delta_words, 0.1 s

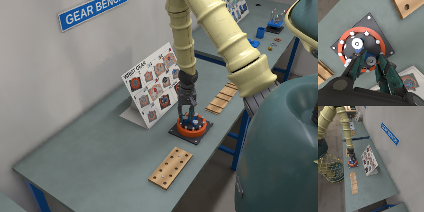R 123 935 1103, 0 100 0, -100 0 -6, 35. Base. Camera 1019, 0 62 78, 100 1 0

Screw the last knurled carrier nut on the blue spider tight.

R right 0 ccw 15 B500500500
